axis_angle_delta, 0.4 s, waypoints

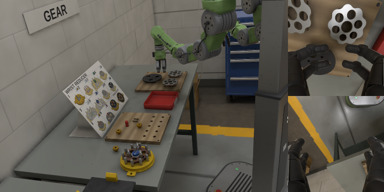R 377 -372 144, 0 0 -100, 0 100 0, 126, tips 18 -74 147, 18 74 147, -18 74 147, -18 -74 147. L 597 8 86, 0 0 -100, -57 82 0, 29, tips 19 24 131, 18 -21 130, -18 -21 130, -18 21 130. Base. Camera -516 1296 761, 64 -63 -44, -74 -66 -14

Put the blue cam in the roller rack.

right position: -0.1 0.1 0.1
left position: -0.1 0.1 0.1; rotation: -0.95 -0.17 -0.26 0.1; gripper: 2.9; thumb: 0.0 -0.2 0.0; index: 0.0 -0.2 0.1; middle: 0.0 -0.2 0.1; ring: 0.0 0.2 0.1
base: -1.4 2.4 7.9
